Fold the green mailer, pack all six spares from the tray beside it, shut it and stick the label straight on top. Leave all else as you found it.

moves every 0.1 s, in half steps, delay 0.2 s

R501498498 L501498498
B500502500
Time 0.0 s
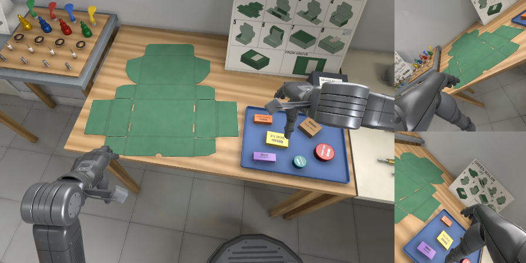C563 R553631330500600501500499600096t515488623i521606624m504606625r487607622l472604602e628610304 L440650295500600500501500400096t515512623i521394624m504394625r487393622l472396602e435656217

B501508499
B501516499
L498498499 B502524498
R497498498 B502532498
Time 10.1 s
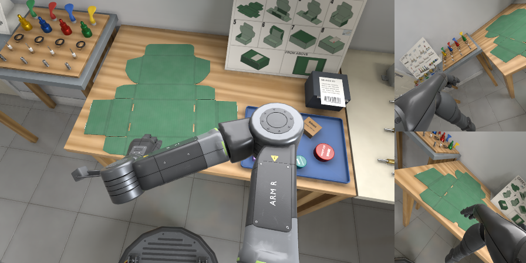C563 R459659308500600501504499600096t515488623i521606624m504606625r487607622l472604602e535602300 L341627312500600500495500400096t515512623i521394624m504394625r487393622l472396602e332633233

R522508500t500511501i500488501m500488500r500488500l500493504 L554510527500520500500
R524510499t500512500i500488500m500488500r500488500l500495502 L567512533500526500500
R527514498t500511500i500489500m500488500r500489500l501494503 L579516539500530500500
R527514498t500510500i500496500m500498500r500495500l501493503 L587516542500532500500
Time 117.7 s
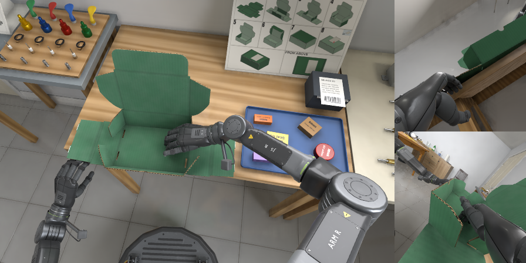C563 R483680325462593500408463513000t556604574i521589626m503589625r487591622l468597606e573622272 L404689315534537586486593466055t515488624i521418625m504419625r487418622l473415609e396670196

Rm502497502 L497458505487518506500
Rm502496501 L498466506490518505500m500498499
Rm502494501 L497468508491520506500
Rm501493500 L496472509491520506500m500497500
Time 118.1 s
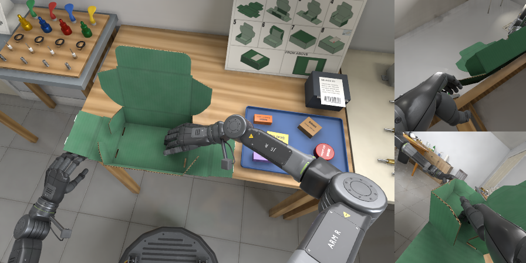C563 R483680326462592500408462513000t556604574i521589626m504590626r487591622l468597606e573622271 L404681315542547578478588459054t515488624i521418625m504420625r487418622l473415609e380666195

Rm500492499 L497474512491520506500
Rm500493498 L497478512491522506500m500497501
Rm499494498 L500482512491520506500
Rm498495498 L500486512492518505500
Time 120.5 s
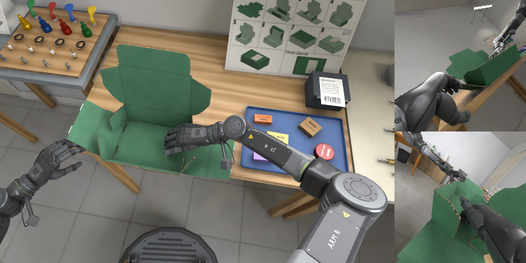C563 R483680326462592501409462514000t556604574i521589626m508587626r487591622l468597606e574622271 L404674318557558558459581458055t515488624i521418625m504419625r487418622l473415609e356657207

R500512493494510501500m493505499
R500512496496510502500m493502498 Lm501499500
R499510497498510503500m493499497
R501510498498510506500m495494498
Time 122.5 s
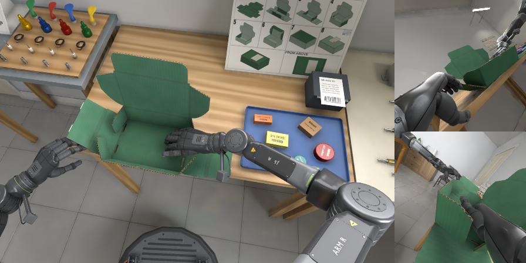C563 R482681324458591507413458526000t556604574i521589625m500591623r487591622l468597606e577623266 L404672320560559554456581460055t515488624i521418625m504418625r487418622l473415609e353656211

Rm506493503 L496482524498524503500
Ri500499501m506493503 L499482523498522503500
Ri500501501m505490502 L501484524498522503500m500500501
Ri500502501m501489500 L502486523498522503500e481484559
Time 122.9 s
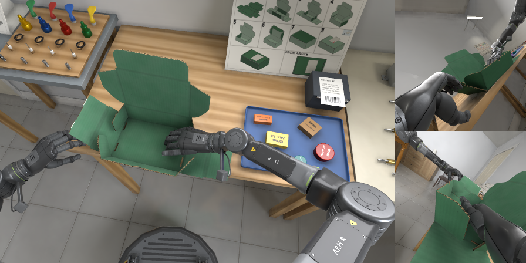C563 R482681324458590507413458526000t556604574i522586624m505591626r488591622l468597606e577623266 L404670323565561545450580466055t515488624i521419625m504418625r487418622l473415609e349655219

Rm498489498 L501486524498522503500m500501500
Rm494492498 L504488524498522503500
Rm494495498 L508488524499522502500
Rm494496497 L511488524499524502500i500497500
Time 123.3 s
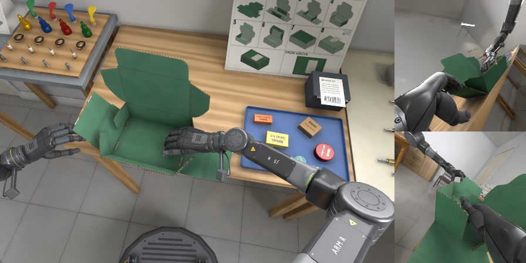C563 R482681324458590507413457526000t556604574i522588626m505588626r488591622l468597606e577623266 L404667328571563533443578474054t515488624i521420625m504418625r487418622l473415609e346651233

L512488522498524503500
Rm499496498 L510488521498522503500
Rm503497500 L511488519499522502500i500497500
Rm506497502 L511488516500522500500i500497500
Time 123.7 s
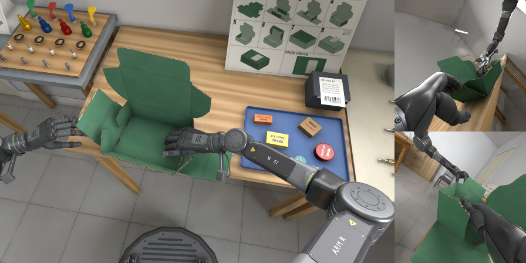C563 R482681324458590507413458525000t556604574i522588626m500588624r487591622l468597606e577623266 L406665332574564521438577483054t515488624i521419625m504418625r487418622l473415609e347650245

Ri499500500m506496503 L514488516501522498500
Rm506495503 L515488514501522498500
Rm504496503 L518488512499522497500
Rm502497502 L520488513499522497500
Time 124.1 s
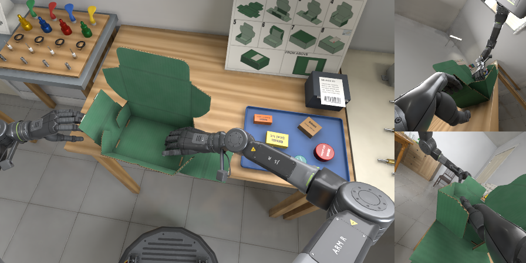C563 R482681325458590508413458526000t556604574i521588626m506587626r488591622l468597606e577623266 L408663334577563509438578493055t515488624i521418625m504418625r487418622l473415609e351649256

Rm498498500 L522492510499522497500
Rm495499498 L525492506501522498500
R499512494496498500500m494501497 L528494504500520496500
Rm494501497 L534496503500516493500
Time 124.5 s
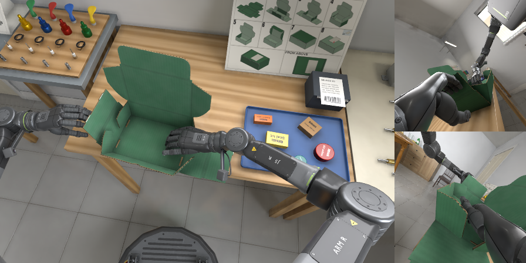C563 R482681324458590507413457526000t556604574i521588626m505588626r488591622l468597606e577623266 L412661336579561498439579502055t515488624i521418625m504418625r487418622l473415609e356648265

Rm495501498 L539498502498512492500
Rm498500500 L542498498498512492500e521504519
Rm502500501 L541498496499510494500
Ri501500499m505499502 L541496496501506498500i500499500
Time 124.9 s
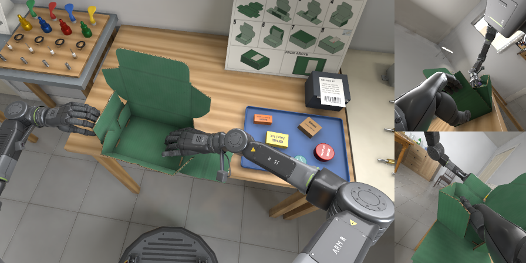C563 R482681324458591507413458526000t556604574i521588626m500589623r487591622l468597606e577623266 L419661335582557489444582508055t515488624i521417625m504418625r487418622l473415609e362649271

Rm506498503 L543492497502502504500
Rm506495503 L545490496502502508500
Rm505495503 L542490494501502513500
L535492494502500516500
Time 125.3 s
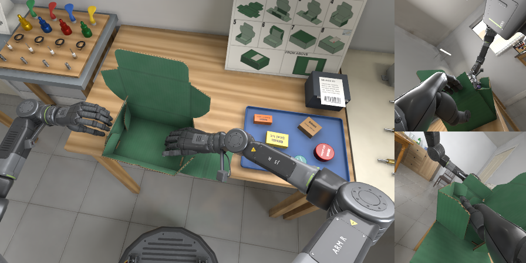C563 R482681324458590508413457526000t556604574i522588625m506588626r488591622l468597606e577623266 L427659334580558487443582510054t515488624i521419625m504418625r487418622l473415609e364650272

Ri499500501m500496500 L525496495502498516500i500497500
Rm496496498 L517498496501500513500
Rm494498498 L509500497502500508500
Rm494499497 L506500499501500506500
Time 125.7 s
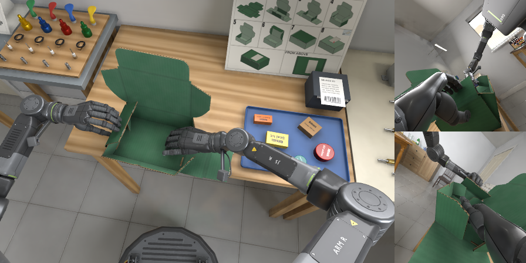C563 R482681324457590507414457526000t556604574i521588625m506588626r488591622l468597606e577624266 L432659334575565487436576511055t515488624i521417625m504419625r487418622l473415609e363649272

Rm494499497 Li500501500
Rm497499498 Li500502500m500498501
Rm501500501
Rm503501502 L501500498500500500500m499497501
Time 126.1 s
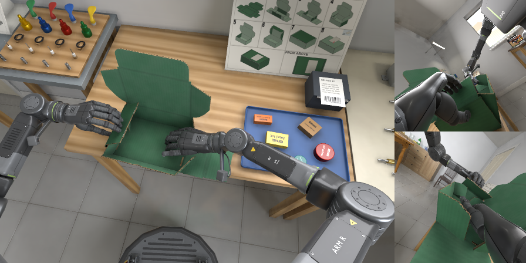C563 R482681324458591507413458525000t556604574i521588626m500587623r487591622l468597606e577623266 L432658333573567488434574512055t515488624i521417625m504420625r487418622l473415609e363649272

Rm506500503 L499502502499500497500
R500508500m506499503 L494502506498502492500
Rm506498503 L488504511497504486500
Rm504497502 L486506515496506483500i500501500
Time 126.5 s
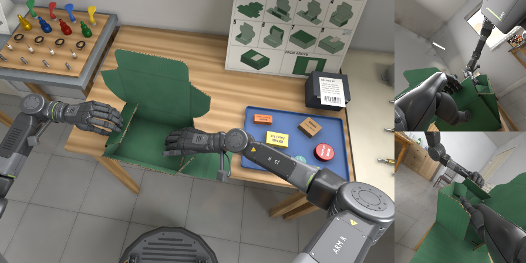C563 R482681324458590507413458526000t556604574i521588626m505589626r488591622l468597606e577623266 L432659334575565487436576512056t515488624i521418625m504417625r487418622l473415609e364649273

Rm501496501 L483510520497508486500
Rm497495499 L482510524500510493500
Rm494496498 L487510520502510504500m500501500
Rm494498497 L495508511501508513500m500502500
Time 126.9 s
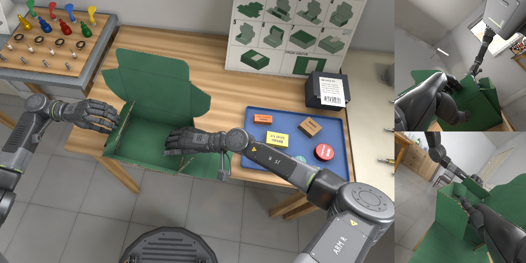C563 R482681324457590507413457526000t556604574i521588626m507589627r488591622l468597606e577623266 L429660337580557482445582513056t515488624i521418625m504416626r487418622l473415609e369648278

Rm494498497 L502504504502504516500
Rm496498498 L504502500503502514500m501504500
Rm500498500 L507502500502500511500
Rm504500502 L508502498502500511500m500505500
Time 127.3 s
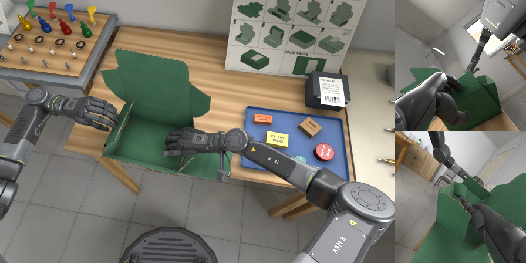C563 R482681324458591507413458525000t556604574i521588626m500587623r487591622l468597606e577623266 L428661339575563480439578517056t515488624i521418625m504415626r487418622l473415609e370645281

Rm506499503 L511500498503500514500
Rm506497503 L514498497505500518500e485488497
Rm506497503 L517498496505498522500m500505499
L518498495505498522500
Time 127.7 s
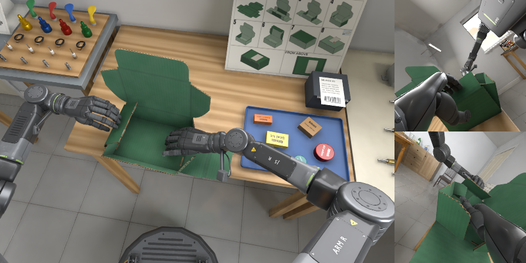C563 R482681324458590508413457526000t556604574i521588626m505588626r488591622l468597606e577623266 L430661338570569482433572519055t515488624i521418625m504418625r487418622l473415609e368644281

Rm501497501 L520500494505500522500m500503500
Rm497497499 L520500494505500522500m500501501
Rm494499498 L519502496505500522500
Rm494501497 L518504495504500519500m499496502
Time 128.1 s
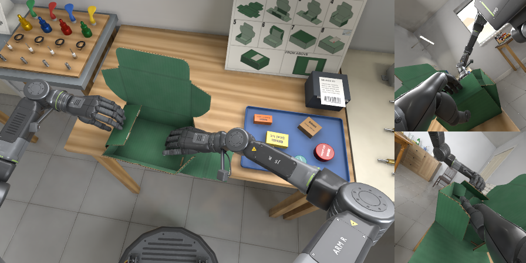C563 R482681324457590507414457526000t556604574i521588626m507588627r488591622l468597606e577623266 L432660338559579485424561521052t515488624i521418625m504423624r487418622l473415609e366642281

Rm494501497 L516504494505500515500m499494502
L513504494502500511500m499493502
Rm501500501 Lm500492503
Rm503500502 L508504498500500504500m500493502
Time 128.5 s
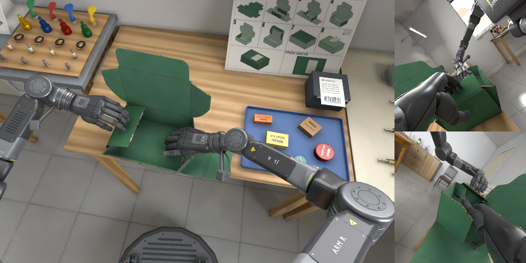C563 R482681324458591507413458525000t556604574i521588626m500589623r487591622l468597606e577623266 L434661337551585487418553522053t515488624i521418625m504422624r487418622l473415609e365641281

Rm503499502 Lm500493502
Rm503499501 Lm500494502
Rm504498501
Rm504497501 L503504499500500500500t500495500i500505500m500504500r500505500l500505500
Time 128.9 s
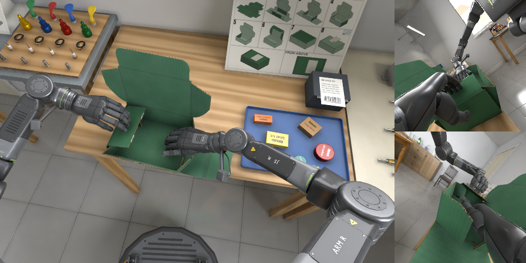C563 R482681324458591507413458526000t556604574i521588626m503589625r488591622l468597606e577623266 L434661337550586487417552522055t515488624i521418625m504417625r487418622l473415609e365641282

Rm503496501 L501504498499500497500m500505500
Rm500495500 L500504500497500493500
Rm497494499 L497504501497500493500t500501500i500500501m500502500
Rm495493498 L497504501497500493500t500494500i500503500m500502500
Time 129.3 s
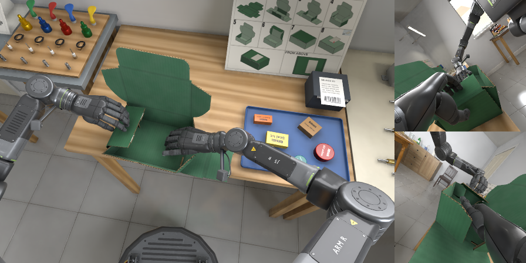C563 R482681324458590507413458526000t556604574i521588626m507589626r488591622l468597606e577623266 L435660337553584487419554522048t515484624i521422625m504419625r487422622l473420609e365641281

Rm494493498 L494504501497500493500t501486498i500508499m500504499
Rm495495498 L497504501499500494500t502479496i500512498m500507499
Rm498497499 Lt500505500i500501500m500504500
Rm502499501 Lt499510501
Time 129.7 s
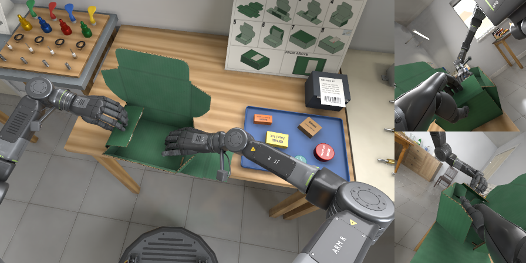C563 R482681324458590507413458525000t556604574i521588626m501586624r487591622l468597606e577623266 L434661337557581485422559521037t516475623i521424625m504422625r487422622l473420609e366642281

Rm505501502 Lt499511501
Rm506501503 Lt500504500i500498500
Rm506501503 Li500499500
Rm505500502 Lt500499500
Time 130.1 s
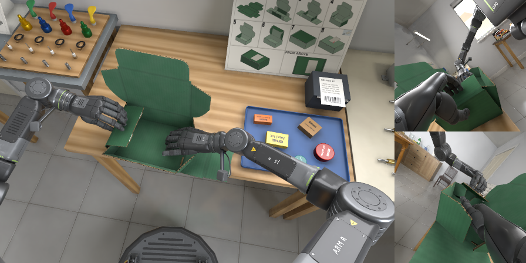C563 R482681324458590507413457526000t556604574i521588626m505588625r488591622l468597606e577623266 L434660337557581485422559521046t515485624i521423625m504423625r487422622l473420609e366642281

Rm502499501 Lt500499500
Rm498498499 Li500501500r500503500l500503500
R498510496496502502500m494497498 L501504498498498499500t501491499i500505499m500502500
R499512497497504505500m494497498 L500504500t501481497i500510499m500505500
R500512496498506506500m494497497 L500504500498500496500t502472493i499515497m500508499
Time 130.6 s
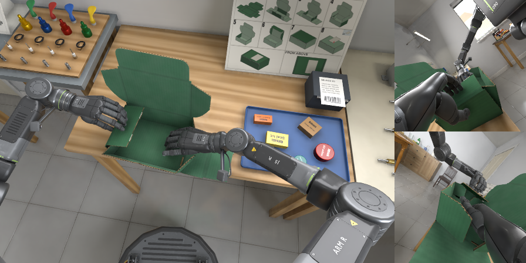C563 R482681324458590507413457526000t556604574i521588626m507590626r488591622l468597606e577623266 L434661337557581485422559521045t515483624i521423625m504423625r487424622l473422609e366642281

R502512497497506508500m496496498 L500504500t501482496i499511498m500507499r500505500l500505500
R499512497497506508500m499497499 L501504498498500496500t501491498i500507499r500507500l500507500
R500510496497506508500m502499502 L504504498499500497500t500503501i500500501m500501501l500506500
R500510496497504508500m505502503 L504504498499500497500t500504501m500500501
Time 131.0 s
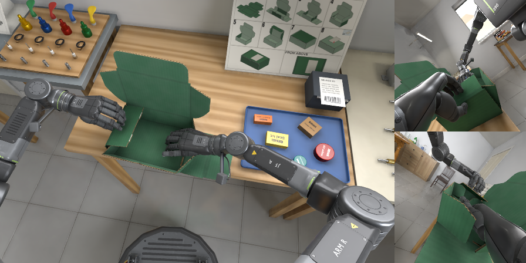C563 R482681324455589510416454529000t556604574i521588626m500586623r487591622l467597606e578625264 L433661338560579485424561520026t516470623i520430624m504428624r487428622l472426609e366643281

Rm506501503 Lt499505501i500499501m500499501
Rm506503502 Lt499502500i501500500m500501500r500502500l500502500
Rm505502501 Lt500501500r500503500l500503500
Rm502501500 Lt500504500i500495500m500497500r500493500l500493500
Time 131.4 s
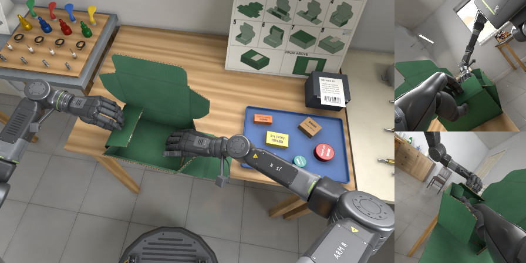C563 R482681324453588512418452530000t556604574i521588626m506589626r488591622l467597606e578626262 L433660338561577484425563520029t515475624i521431625m504429625r487432622l472430609e366643281

Rm497498498 Lt500501501i500499501m500500501r500498500l500499500
Rm493498498 Lt500503501i500495501m500496501r500493500l500493500
Rm494497498 Lt500504500i500497500
Rm494496498 Lt500503500i500496500m500494502
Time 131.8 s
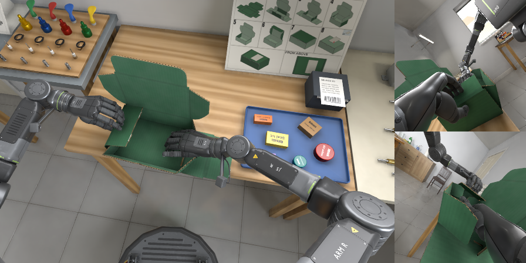C563 R482682324453588512418452530000t556604574i521588626m508590626r488591622l467597606e578626262 L433660338561577484425563520033t515477624i521429625m504430624r487429622l472427609e366643281

Lt500502500m500494502
Rm500497500 Lm500494502
Rm504499502 Lm500495502
Rm506499503 Li500501500
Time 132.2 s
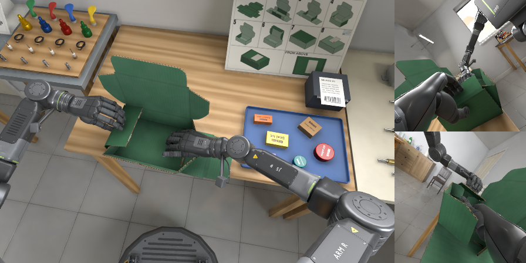C563 R482682324453588512418452530000t556604574i521588626m500587623r487591622l467597606e578626262 L433661338561577484425563520039t515481624i521425625m504427624r487425622l472424609e366643280

Rm506499503
R499510497496500502500m506500502
hold
R499508497496500500500m500499500 Lm499497502
